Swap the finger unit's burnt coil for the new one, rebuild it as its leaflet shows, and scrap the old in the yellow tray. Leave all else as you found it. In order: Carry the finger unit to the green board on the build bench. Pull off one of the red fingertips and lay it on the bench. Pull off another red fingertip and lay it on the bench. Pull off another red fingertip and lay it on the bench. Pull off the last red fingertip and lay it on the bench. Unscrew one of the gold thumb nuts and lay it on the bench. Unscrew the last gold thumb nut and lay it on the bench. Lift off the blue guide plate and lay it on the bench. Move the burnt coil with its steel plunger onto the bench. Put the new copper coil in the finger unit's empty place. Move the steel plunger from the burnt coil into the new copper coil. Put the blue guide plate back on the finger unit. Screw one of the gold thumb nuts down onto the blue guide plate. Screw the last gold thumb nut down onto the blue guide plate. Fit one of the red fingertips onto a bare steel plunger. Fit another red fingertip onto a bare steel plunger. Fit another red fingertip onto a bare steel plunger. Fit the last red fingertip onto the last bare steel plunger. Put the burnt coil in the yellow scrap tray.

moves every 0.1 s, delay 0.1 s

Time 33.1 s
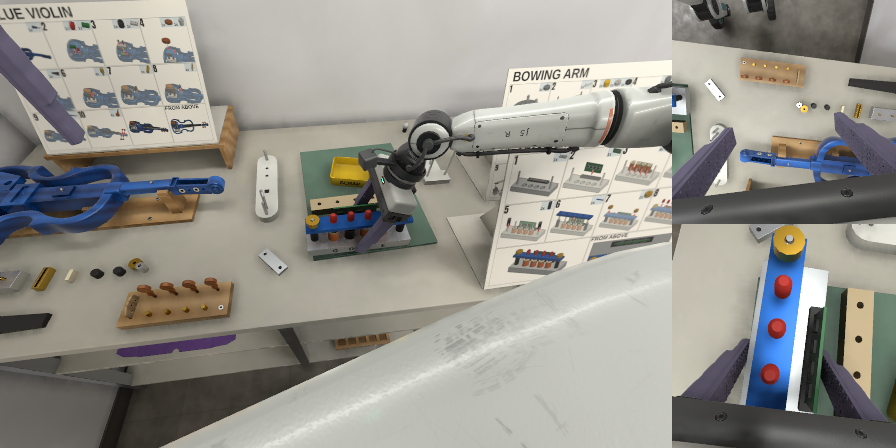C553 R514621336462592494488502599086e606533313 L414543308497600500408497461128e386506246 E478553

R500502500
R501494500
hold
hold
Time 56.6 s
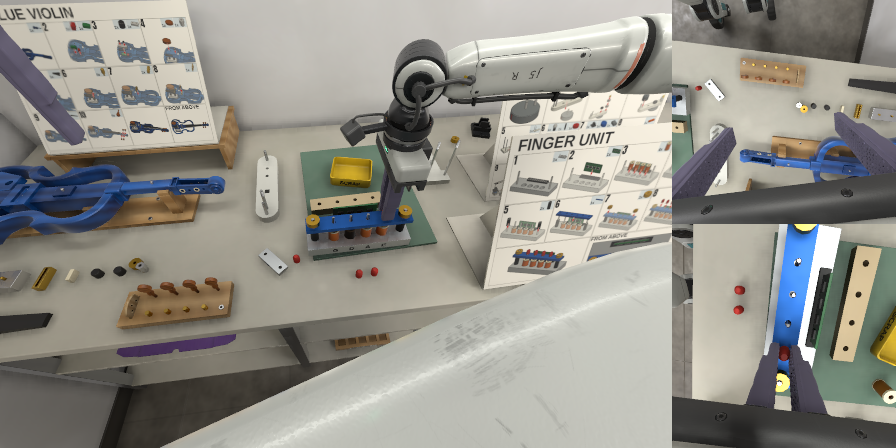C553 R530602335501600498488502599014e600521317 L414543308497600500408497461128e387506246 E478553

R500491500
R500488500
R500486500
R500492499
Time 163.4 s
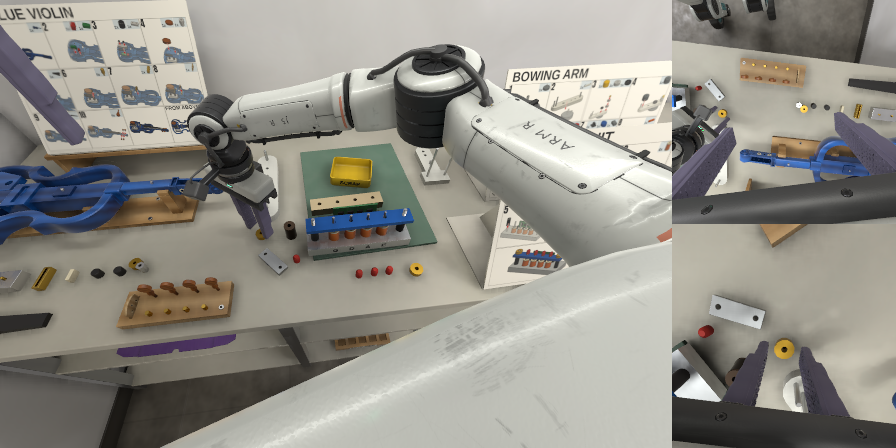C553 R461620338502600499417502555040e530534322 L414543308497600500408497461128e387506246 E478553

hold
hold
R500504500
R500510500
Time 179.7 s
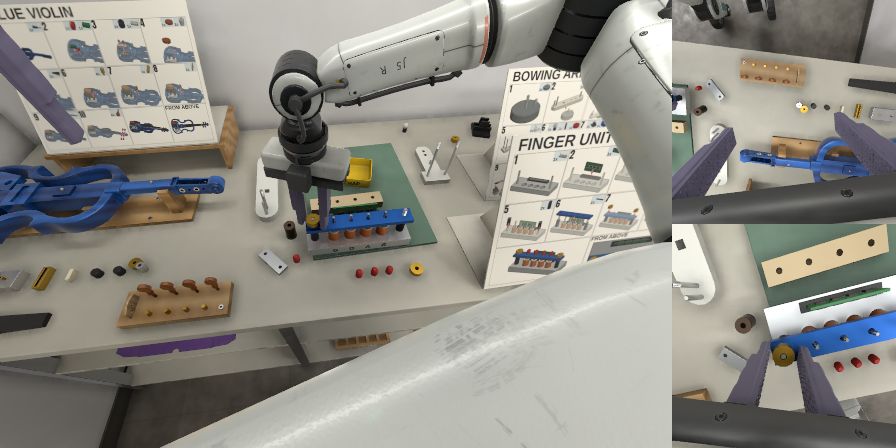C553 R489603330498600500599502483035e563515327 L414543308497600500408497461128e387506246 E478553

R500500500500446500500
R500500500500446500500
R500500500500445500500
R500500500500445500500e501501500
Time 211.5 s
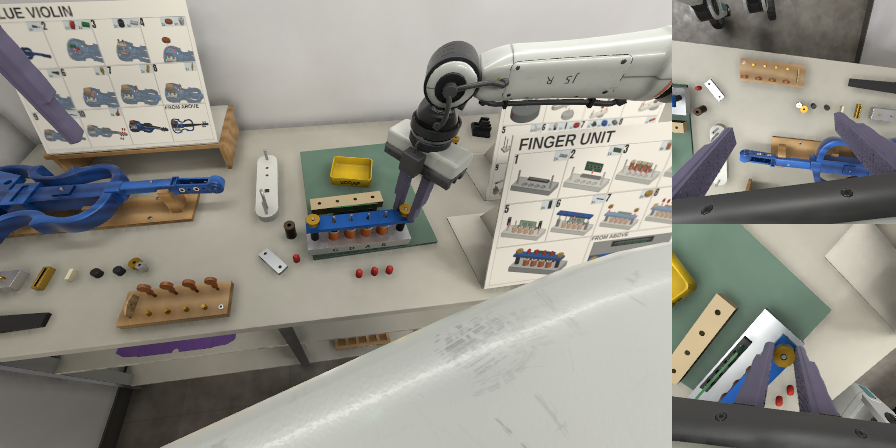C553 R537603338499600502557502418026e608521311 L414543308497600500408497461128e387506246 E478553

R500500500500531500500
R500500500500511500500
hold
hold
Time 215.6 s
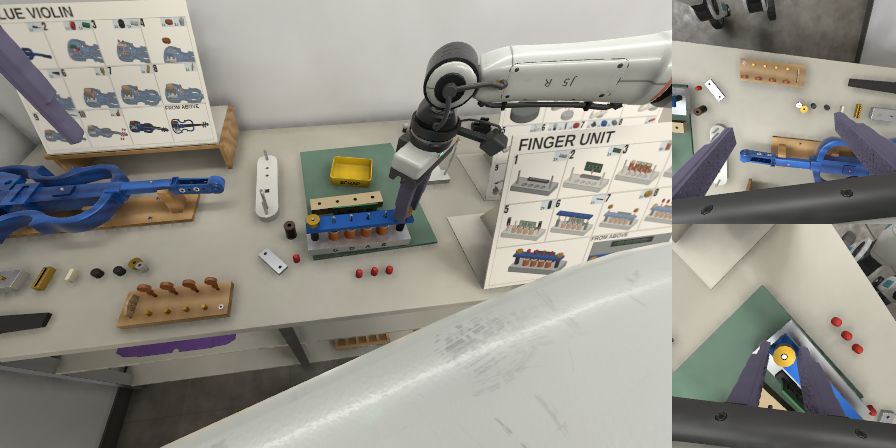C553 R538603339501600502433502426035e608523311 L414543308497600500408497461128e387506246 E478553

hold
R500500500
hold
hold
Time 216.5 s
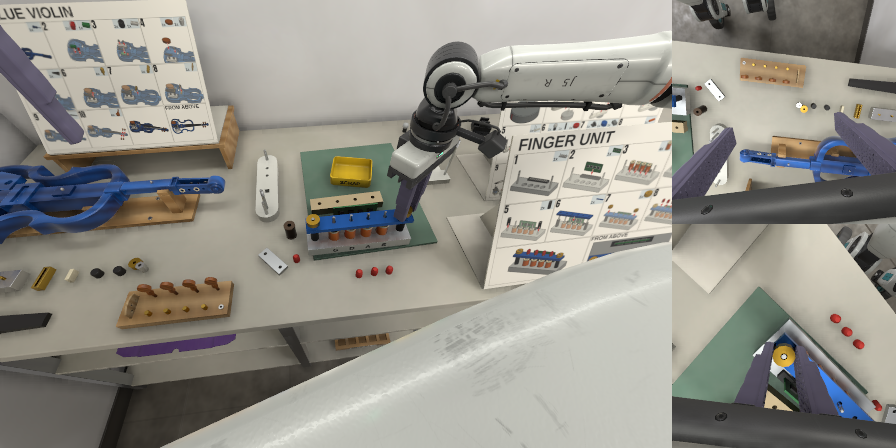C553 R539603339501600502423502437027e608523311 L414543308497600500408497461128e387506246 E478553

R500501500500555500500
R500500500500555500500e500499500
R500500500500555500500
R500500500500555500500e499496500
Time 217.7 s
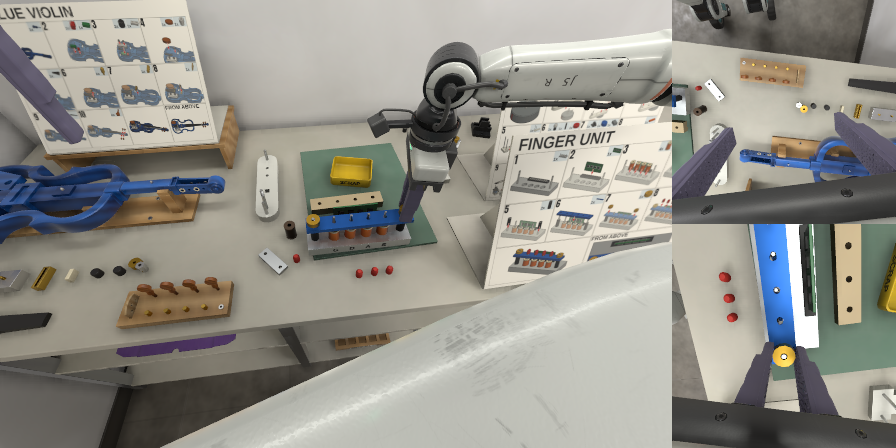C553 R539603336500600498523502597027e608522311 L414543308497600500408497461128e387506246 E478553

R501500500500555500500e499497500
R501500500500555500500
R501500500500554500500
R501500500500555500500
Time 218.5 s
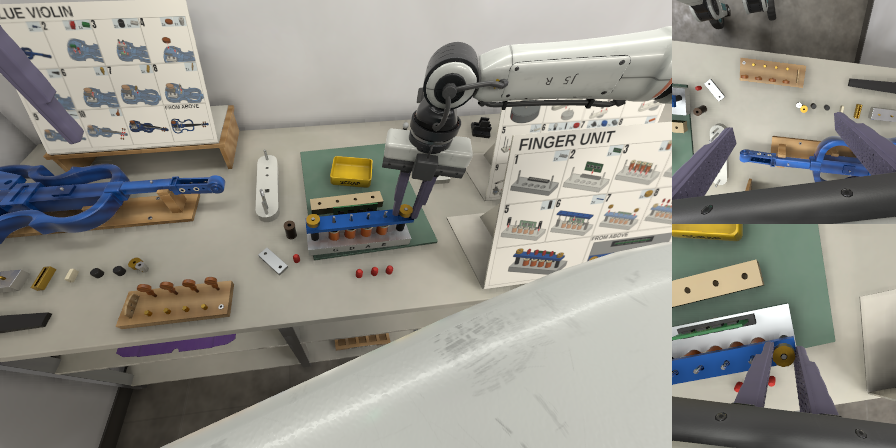C553 R537603337498600500595502467027e608521311 L414543308497600500408497461128e387506246 E478553

R501500500500555500500
R501500500500555500500e499497500
R501500500500551500500
R501500500500532500500
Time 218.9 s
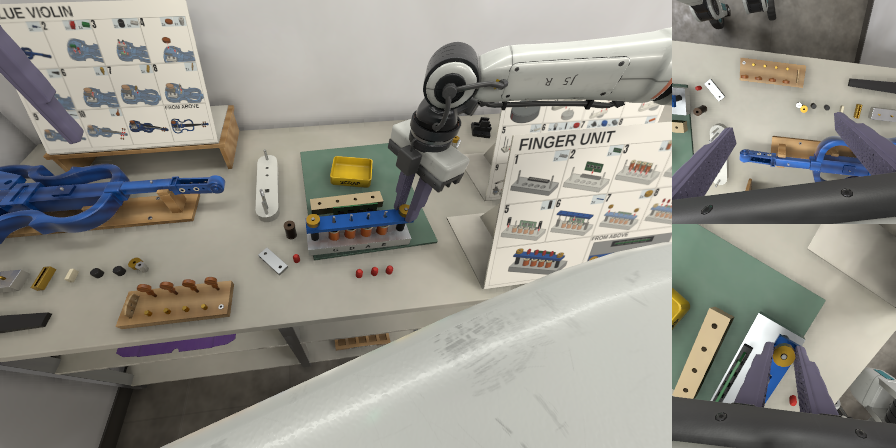C553 R537603338499600501539502408027e608521311 L414543308497600500408497461128e387506246 E478553

hold
hold
hold
R501500500500500500515
R501500500500500500509
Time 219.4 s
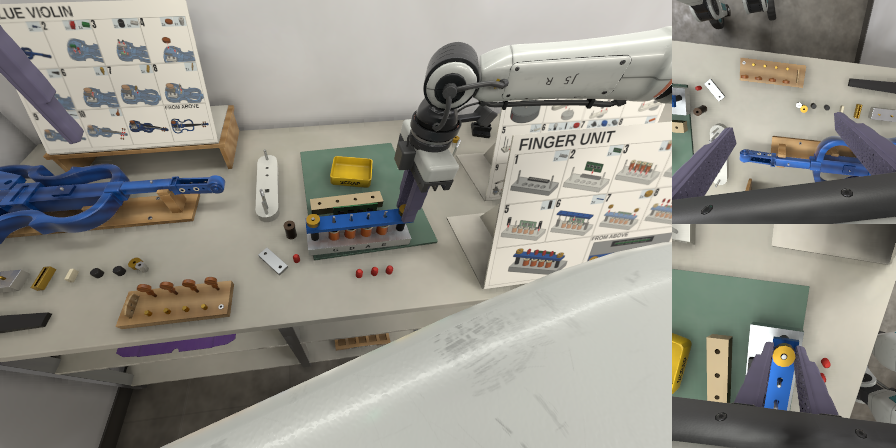C553 R537603339499600502512502401027e608521311 L414543308497600500408497461128e387506246 E478553

hold
hold
hold
R499500500
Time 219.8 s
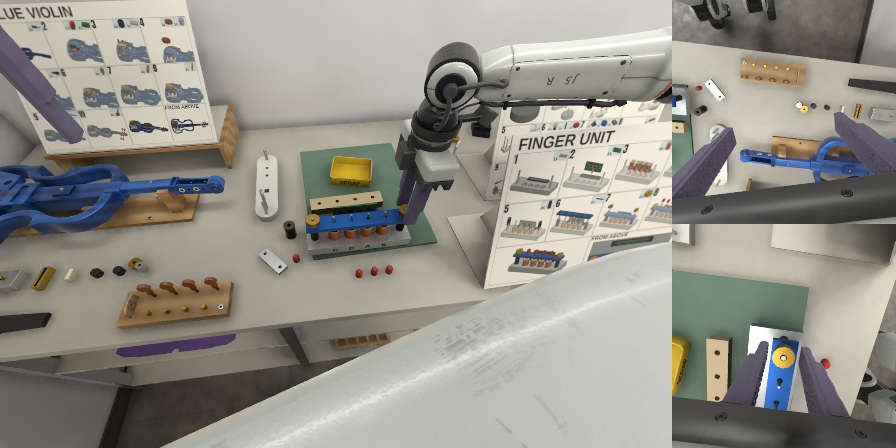C553 R537603339499600502512502401036e608521311 L414543308497600500408497461128e387506246 E478553

R499500500500487500500
R499500500500466500500
R500500500500452500500
R500500500500447500500e500498500
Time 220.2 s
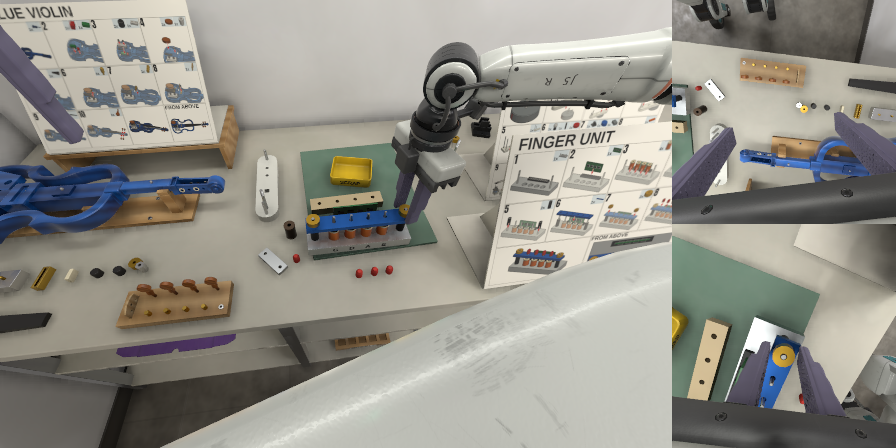C553 R537603338499600501544502410036e608522311 L414543308497600500408497461128e387506246 E478553

R500500500500446500500
R499500500500446500500
R500500500500446500500
R500500500500446500500e502499499
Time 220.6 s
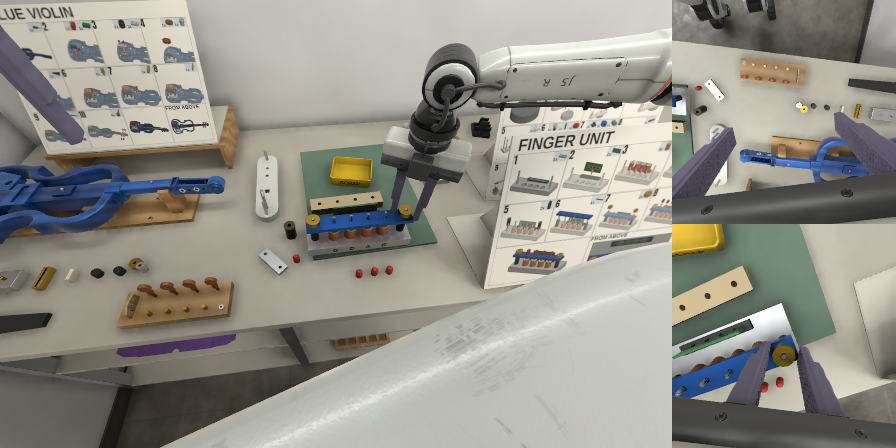C553 R536603336498600500596502471036e608522311 L414543308497600500408497461128e387506246 E478553

R500500500500447500500
R500500500500447500500
R500500500500446500500
R500500500500446500500e502500499
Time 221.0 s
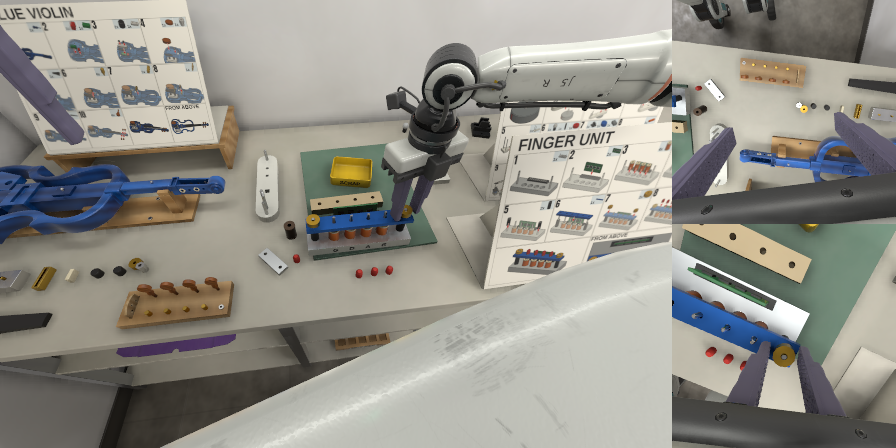C553 R538603335499600498587502549036e608522311 L414543308497600500408497461128e387506246 E478553

R500500500500446500500
R500500500500446500500
R500500500500447500500e502500499
R500500500500447500500
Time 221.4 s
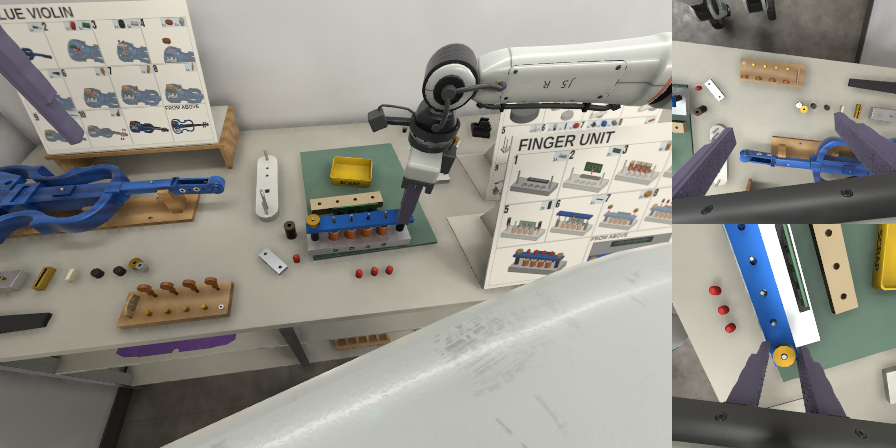C553 R539603336500600498523501597036e608523311 L414543308497600500408497461128e387506246 E478553

R500500500500446500500
R500500500500446500500e499498500
R500500500499446500500
R500500500500447500500
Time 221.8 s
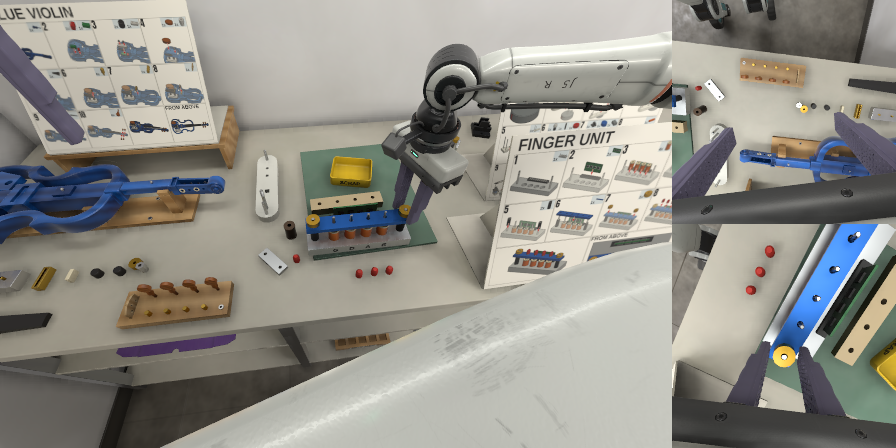C553 R540603337501600499445502583036e608523311 L414543308497600500408497461128e387506246 E478553

R500500500500447500500
R500500500500446500500
R500500500500446500500e498499501
R500500500500446500500
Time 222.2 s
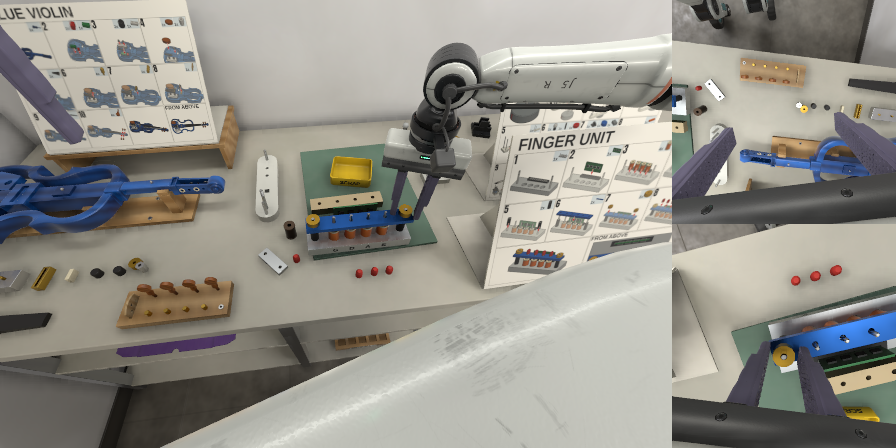C553 R540603338502600500401502517036e608524311 L414543308497600500408497461128e387506246 E478553

R500500500500446500500
R501501500500447500500
R500500501500459500488e500498500
R500500500500480500500
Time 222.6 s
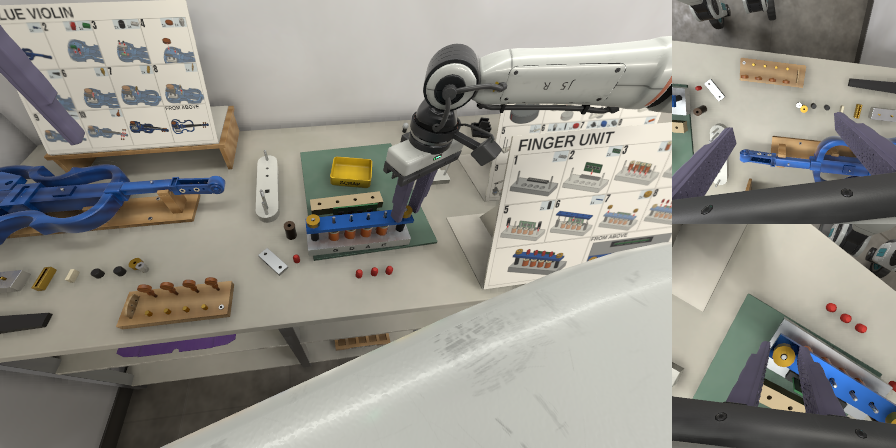C553 R539604339501600501419501442036e608524311 L414543308497600500408497461128e387506246 E478553

hold
hold
hold
hold
R500500500500512499495
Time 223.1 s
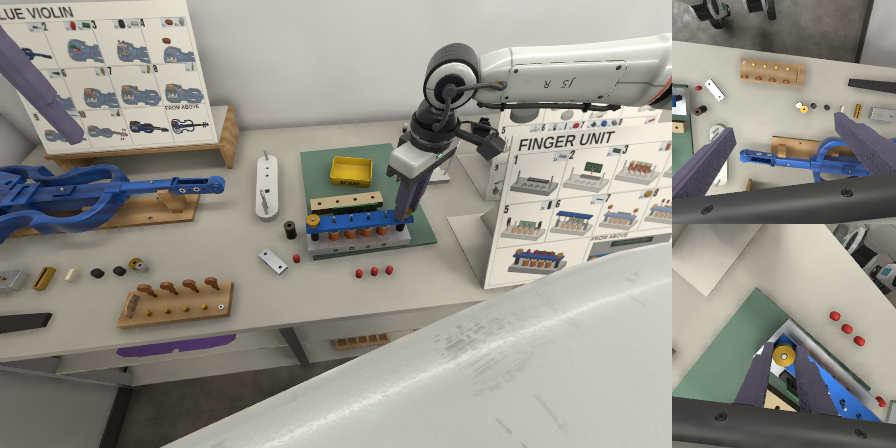C553 R539603339500600501425501434027e608523311 L414543308497600500408497461128e387506246 E478553

R500500500500533499500
R500500500500535500500
R500500500500519500500
hold
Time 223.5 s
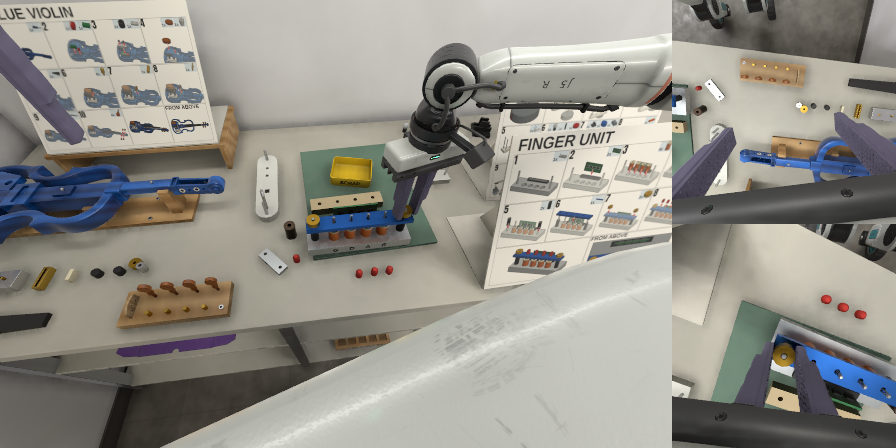C553 R539603339501600501406502467027e608524311 L414543308497600500408497461128e387506246 E478553

hold
R500500500500521500500
R500500500500544500500e501496499
R500500500500552500500
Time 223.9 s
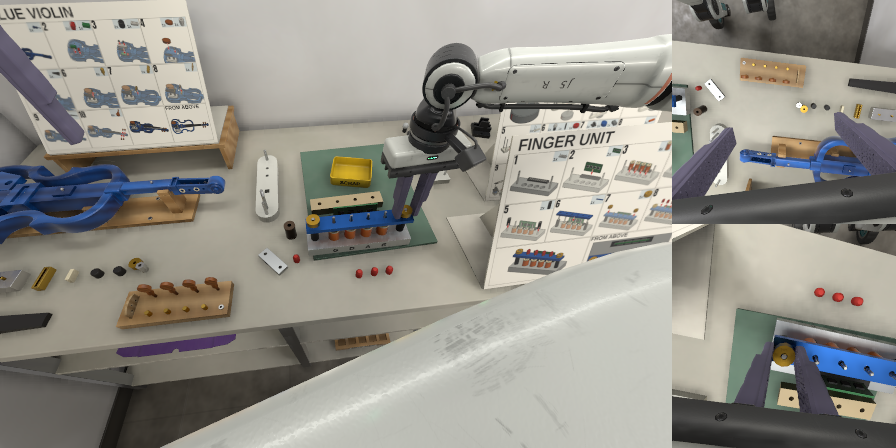C553 R540603339502600500400502491027e608524311 L414543308497600500408497461128e387506246 E478553

R500500500500552500500
R500500500500552500500
R500500500500552500500
R500500500500552500500e499497500
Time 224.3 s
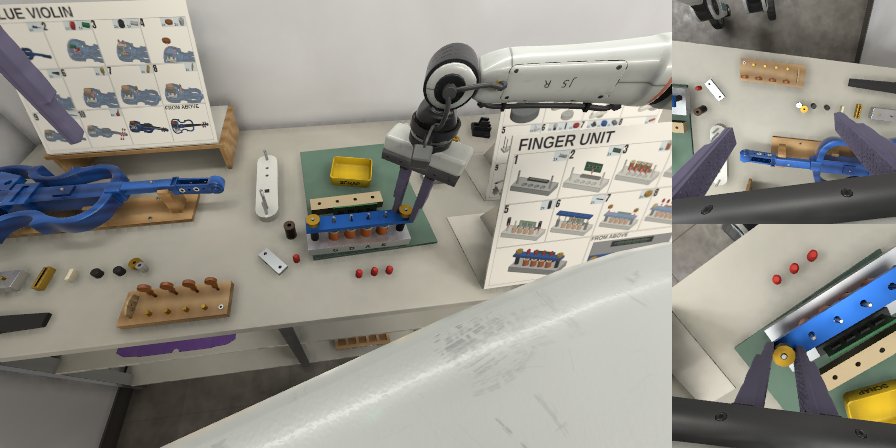C553 R540603337501600499423502564027e608523311 L414543308497600500408497461128e387506246 E478553

R500500500500552500500
R500500500500552500500
R500500500500552500500
R500500500500552500500
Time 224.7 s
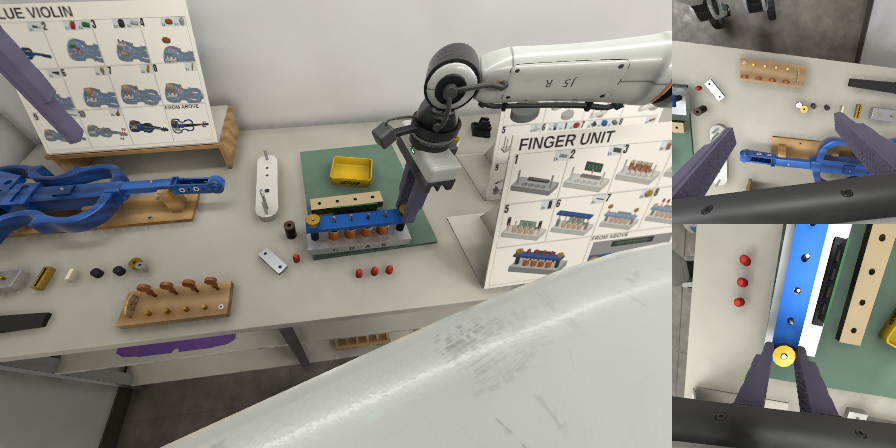C553 R540603336500600498492502600027e608523311 L414543308497600500408497461128e387506246 E478553

R500500500500552500500e498498501
R500500500500552500500
R500500500500552500500
R500500500500552500500e499497500
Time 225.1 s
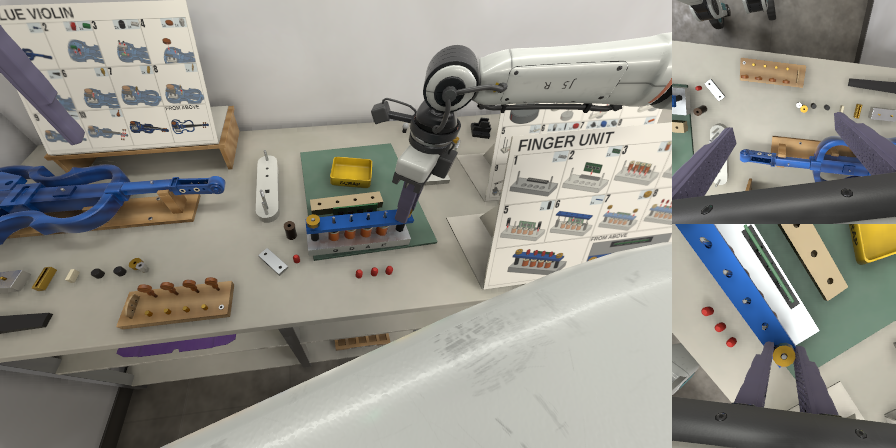C553 R538604335499600499565502576027e608523311 L414543308497600500408497461128e387506246 E478553

R500500500500551500500
R500500500500542500500
R500500500500533500500
R500500500500530500500
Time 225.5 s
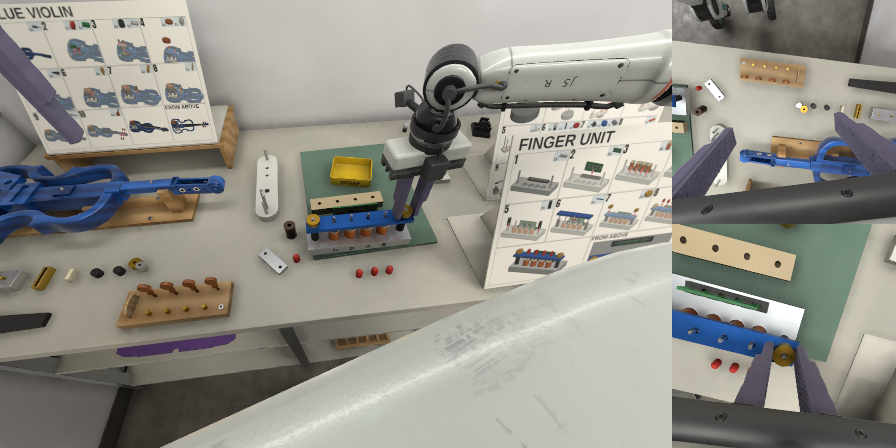C553 R537603336498600499598502517027e608522311 L414543308497600500408497461128e387506246 E478553

R500500500500529500500
R500500500500528500500
R500500500500528500500e500498500
R500500500500529500500
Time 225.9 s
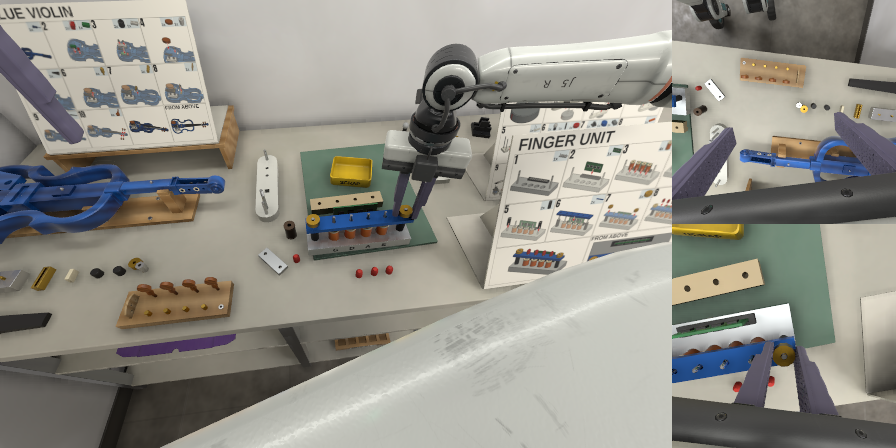C553 R537603336498600500596502474027e608523311 L414543308497600500408497461128e387506246 E478553

R500500500500529500500
R500500500500528500500
R500500500500527500500e499496500
R500500500500521500500
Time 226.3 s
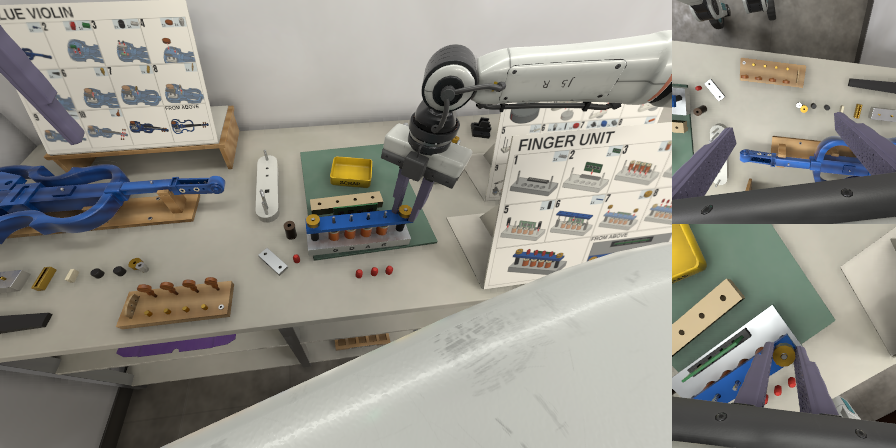C553 R536604337498600501577502436027e608522311 L414543308497600500408497461128e387506246 E478553

R500500500500514500500
R500500500500510500500
R500500500500509500500
R500500500500510500500
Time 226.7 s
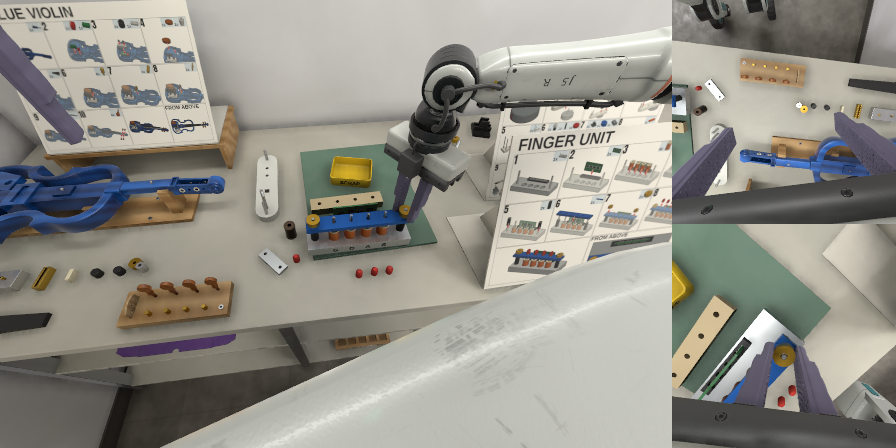C553 R536604338499600501562502421026e607521311 L414543308497600500408497461128e387506246 E478553

R500500500500510500500
R500500500500498500500
hold
hold
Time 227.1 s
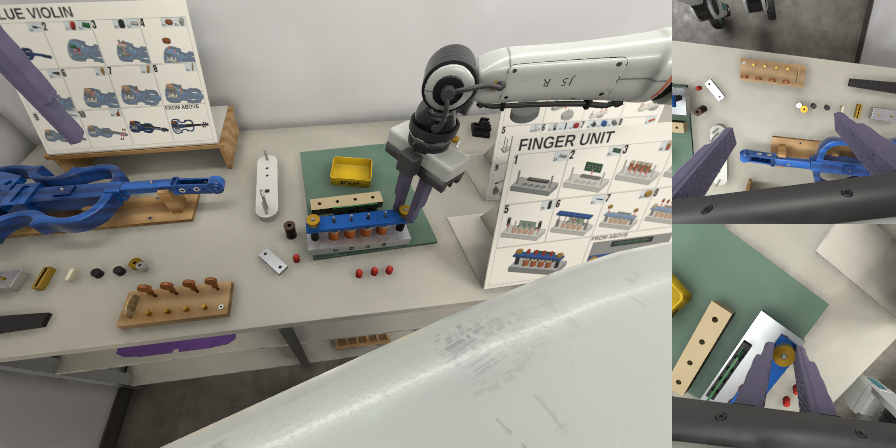C553 R536604338499600501558502419026e607522311 L414543308497600500408497461128e387506246 E478553

hold
hold
R500500500500499500514
R500500500500499500511
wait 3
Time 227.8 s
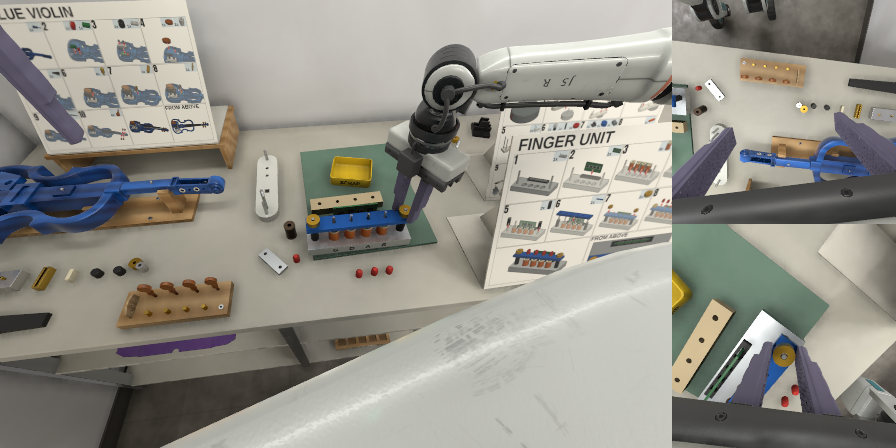C553 R536604338499600501559502419037e607522311 L414543308497600500408497461128e387506246 E478553

hold
R500498500
R500491500
R500484500500499500492
R500484500500495500500
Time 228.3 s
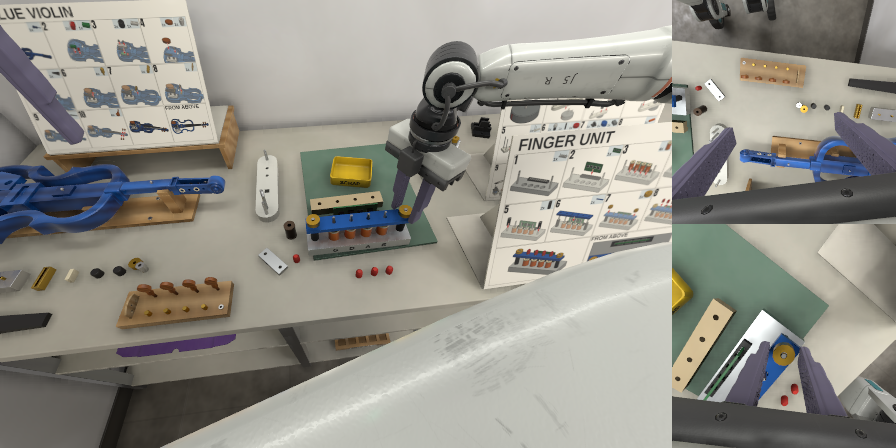C553 R536602338499600501559502419037e608521311 L414543308497600500408497461128e387506246 E478553

R499488499500488500500
R498492496500474500500
R497495492500461500500
R497497488500455500500e500497499
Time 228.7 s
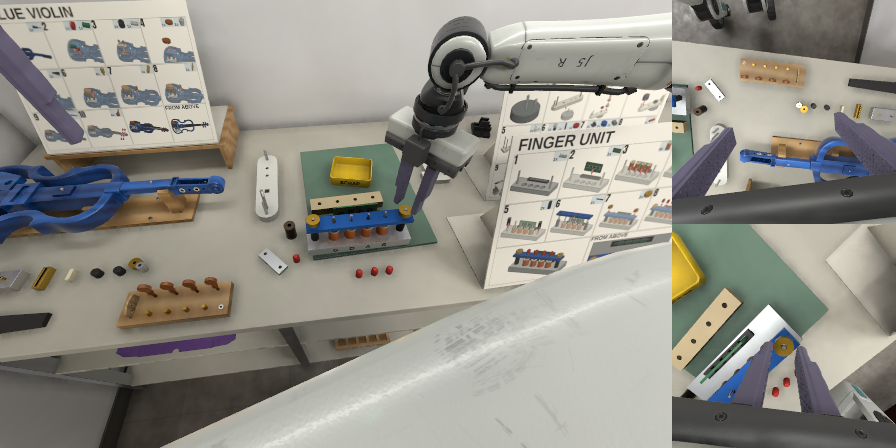C553 R536596337498600501575502434029e608520311 L414543308497600500408497461128e387506246 E478553

R496498486500453500500
R495500484500452500500
R494502482500452500500
R494505481500453500500
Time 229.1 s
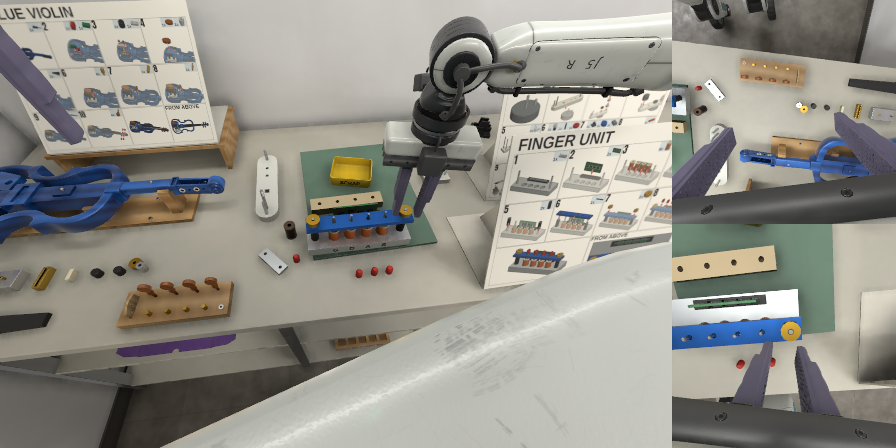C553 R535595329498600500600502498029e608520310 L414543308497600500408497461128e387506246 E478553

R494508481499453500500e498500502
R494512481499452500500e496500503
R495515482500452500500
R496520484500452500500
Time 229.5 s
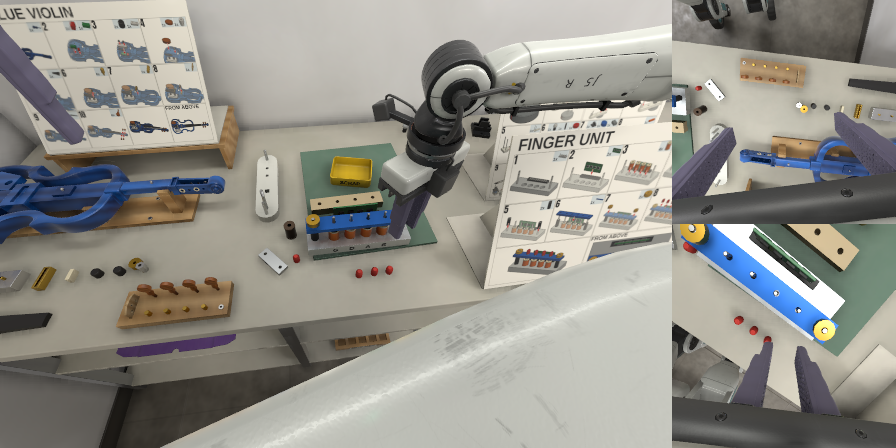C553 R533599320499600498576502565029e607520311 L414543308497600500408497461128e387506246 E478553

R495525486499453500500
R496530489499453500500e494509506
R497532492500458500500e494510506
R499527495500473500500e494510505
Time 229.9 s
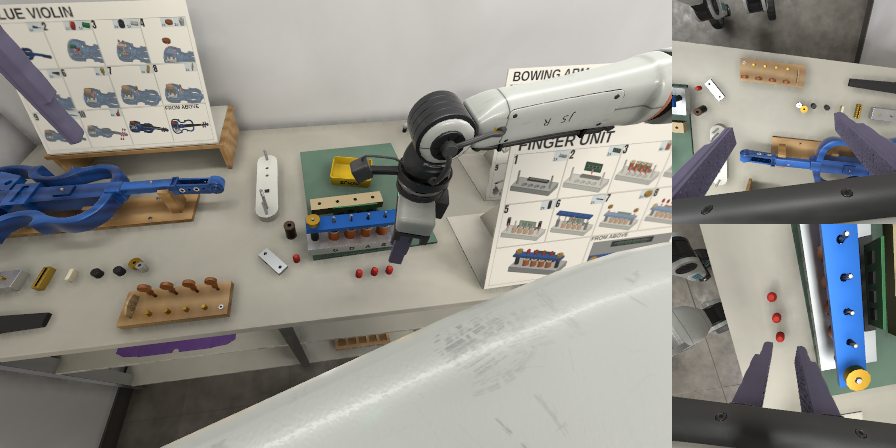C553 R533609314501600498513502599029e604524314 L414543308497600500408497461128e387506246 E478553

R499520497500488501500e496505503
R500510500e499504500
Re501501499
R500500500500500500500
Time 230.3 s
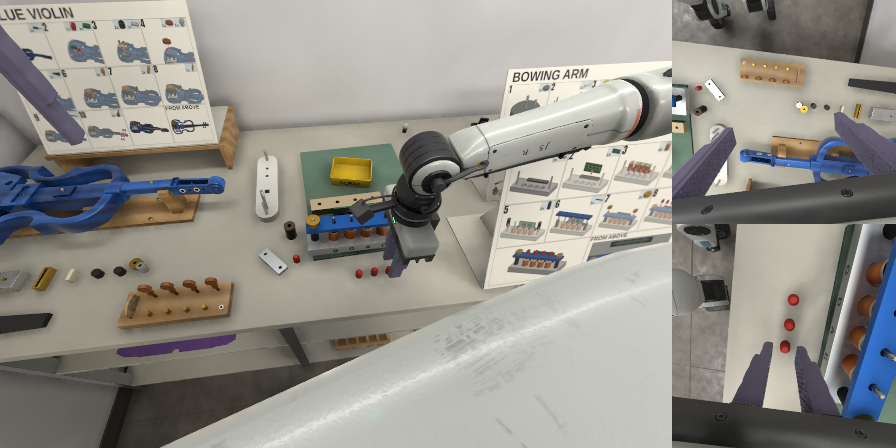C553 R533619313501600498487502599029e603527316 L414543308497600500408497461128e387506246 E478553

hold
hold
R500508501
R500515501
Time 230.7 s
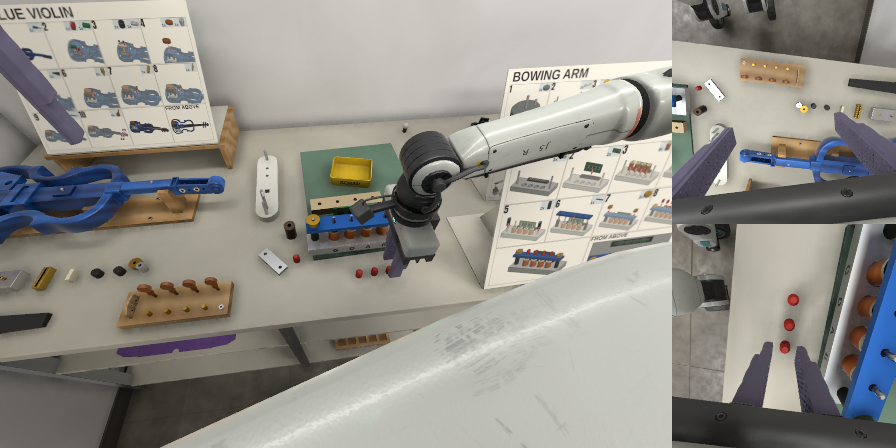C553 R533619313501600498487502599029e603527316 L414543308497600500408497461128e387506246 E478553

R499515501
R500511500
hold
hold
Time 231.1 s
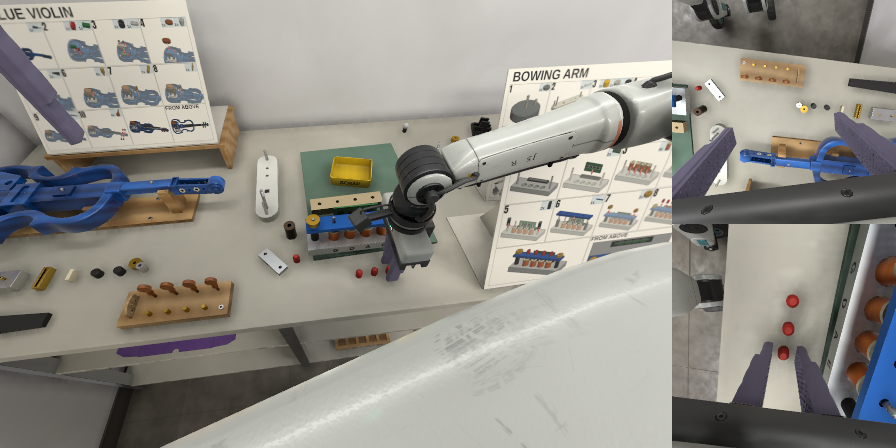C553 R533625314501600498487502599029e601530317 L414543308497600500408497461128e387506246 E478553

R500500500
R500500500500500500480
hold
hold
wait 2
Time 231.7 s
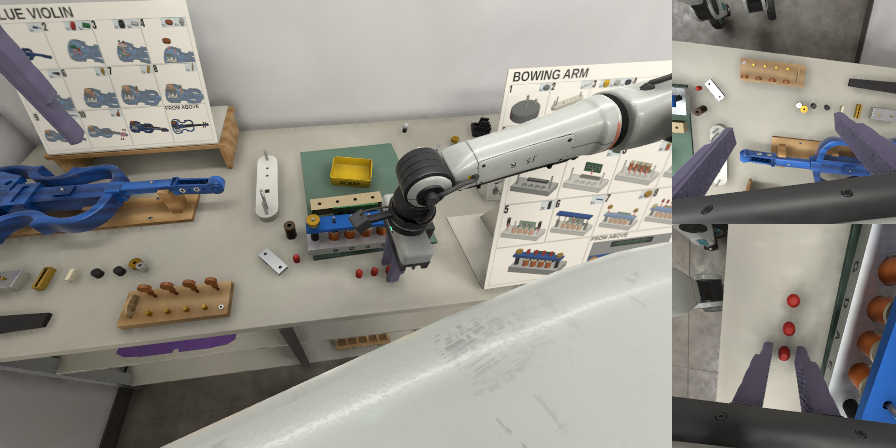C553 R533625314501600498487502599023e601530316 L414543308497600500408497461128e387506246 E478553

hold
hold
R500500500500500500495
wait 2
R499493500
R499483500
R500471502
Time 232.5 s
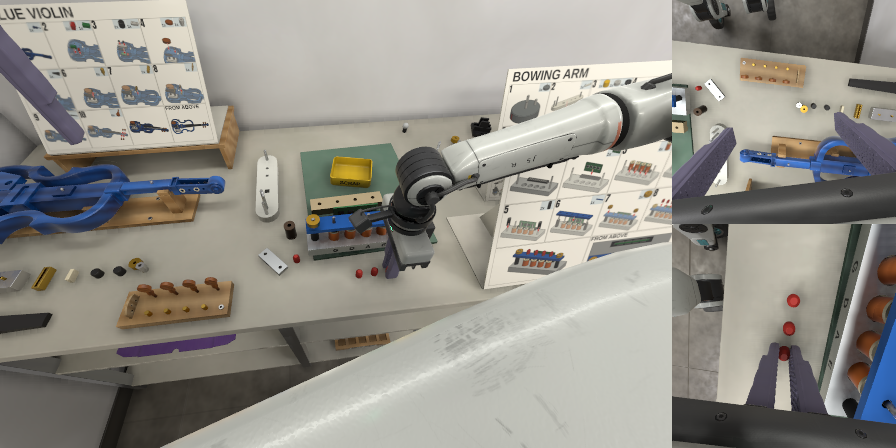C553 R532624314501600498487502599014e602529316 L414543308497600500408497461128e387506246 E478553

R500461504
R499457510
R498458517e501482497
R496464527500501500500e495484500
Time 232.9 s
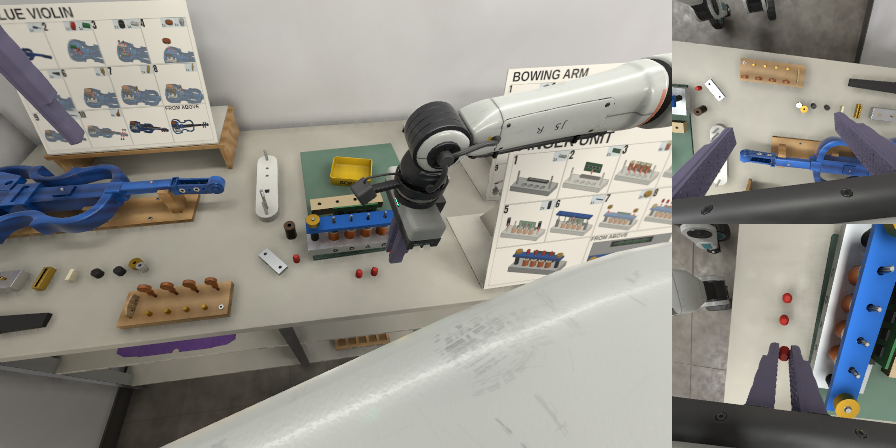C553 R532608316500600498487502599014e604524314 L414543308497600500408497461128e387506246 E478553

R495472535e491488503
R495485537
R495497533
R497506520
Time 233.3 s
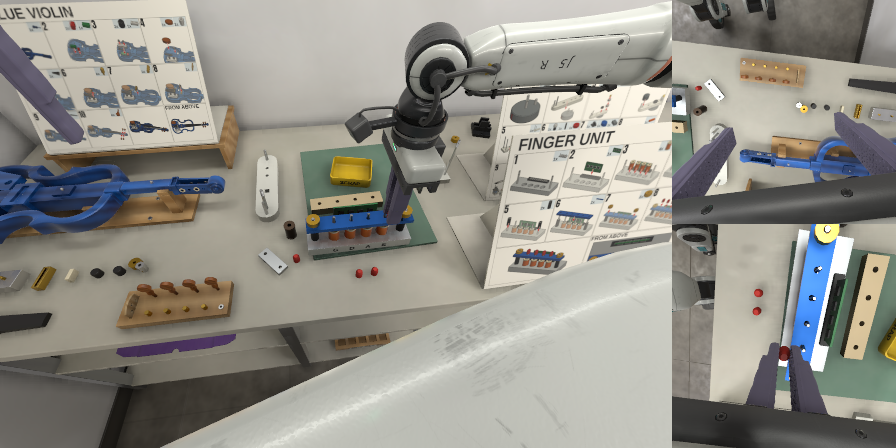C553 R530596330500600498488502599014e602519315 L414543308497600500408497461128e387506246 E478553

R499509508501501500500
R500507502
hold
hold
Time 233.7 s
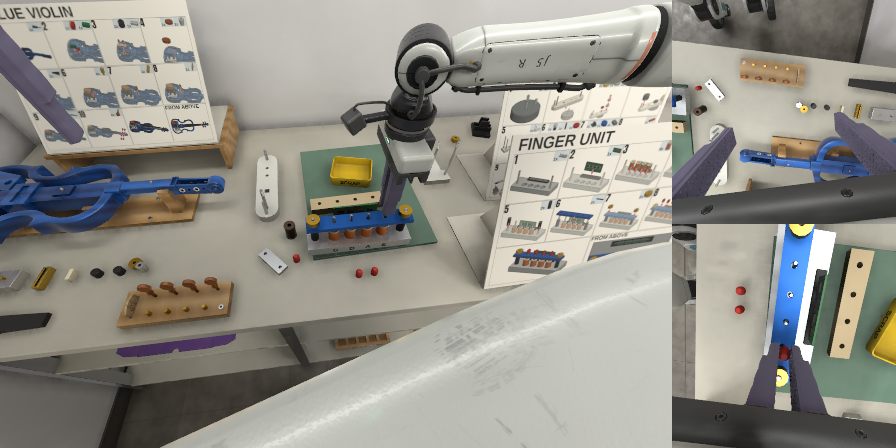C553 R529598335501600498489502599014e600520316 L414543308497600500408497461128e387506246 E478553

hold
R501500500
R501502499
R501503499
R500504499
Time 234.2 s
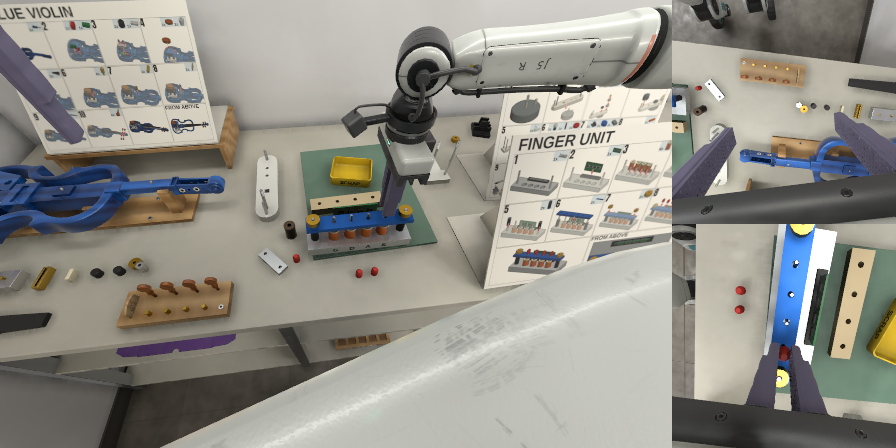C553 R530599335500600498489502599014e600520316 L414543308497600500408497461128e387506246 E478553

R500505500
R500506500
R501506500
R501506500
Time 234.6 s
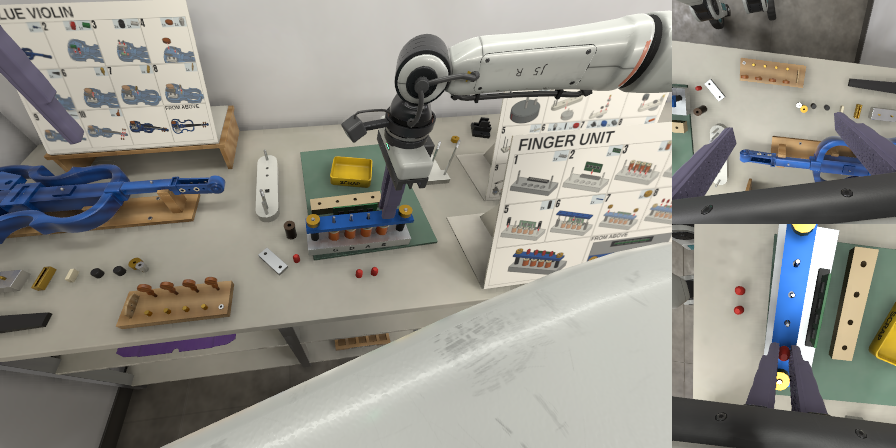C553 R530601335500600498489502599014e600521317 L414543308497600500408497461128e387506246 E478553

R501507500
R501509500
R501509500
R500500500
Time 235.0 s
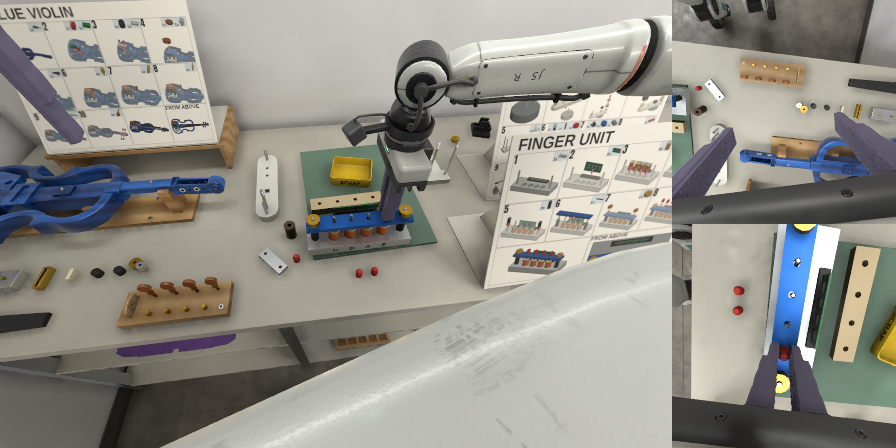C553 R530602335500600499489501599014e600521317 L414543308497600500408497461128e387506246 E478553

hold
R500501501
hold
hold
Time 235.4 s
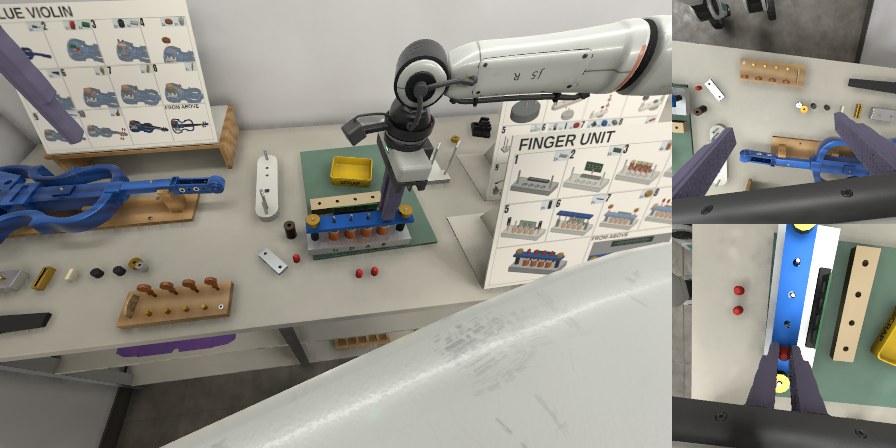C553 R530602335500600498489502599014e600521317 L414543308497600500408497461128e387506246 E478553

hold
R501500500500500500516
hold
hold
hold
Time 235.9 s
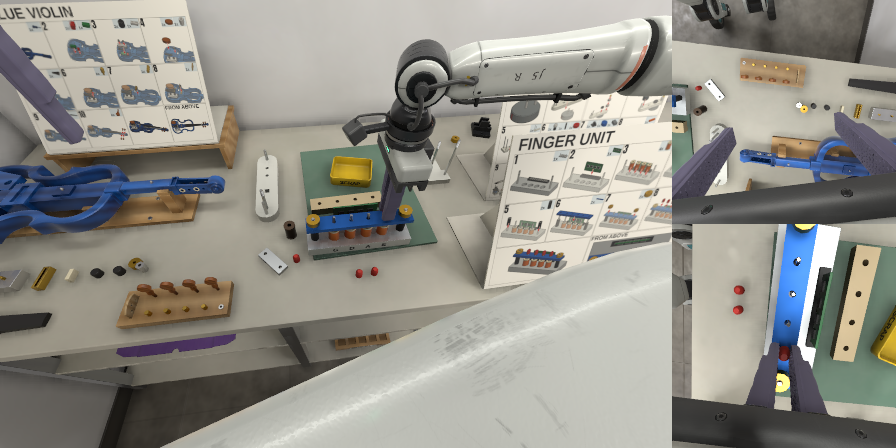C553 R530602335500600498489502599015e600521316 L414543308497600500408497461128e387506246 E478553

hold
hold
hold
R500494500
R500486500
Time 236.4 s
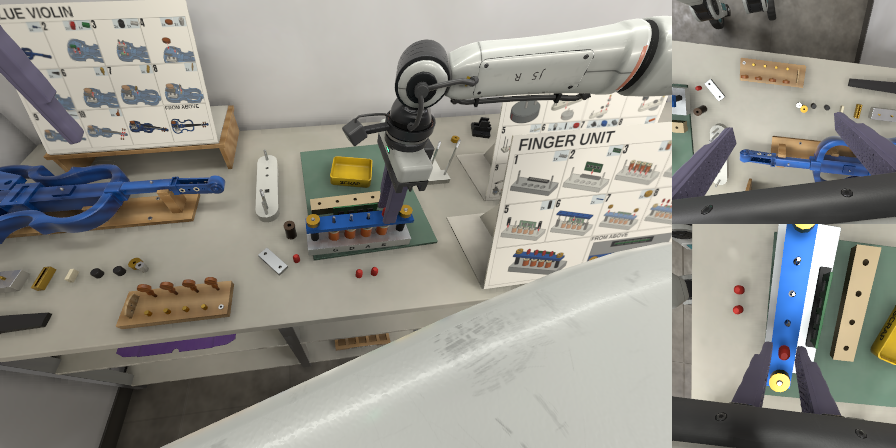C553 R530602335500600498489502599030e600521316 L414543308497600500408497461128e387506246 E478553

R499481496
R498480490
R495489478
R491502465499499499500
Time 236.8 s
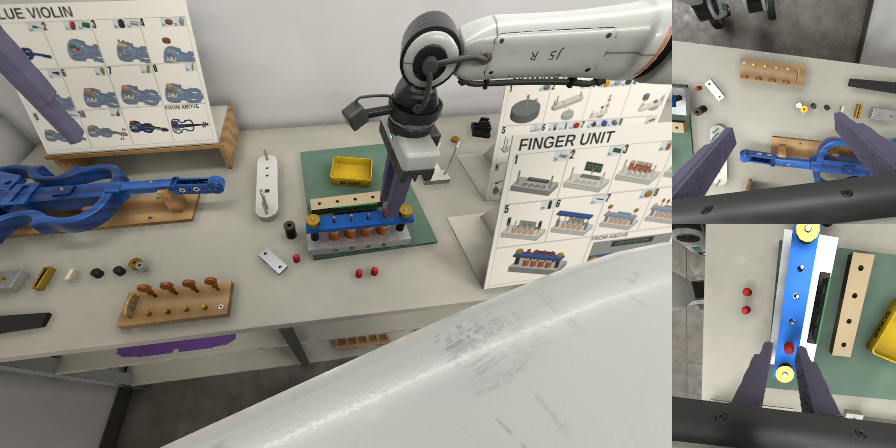C553 R529594332500600499489501599030e601519316 L414543308497600500408497461128e387506246 E478553

R491518461
R492532465e490507507
R495541474500500500500e491511507
R497544484e491516507
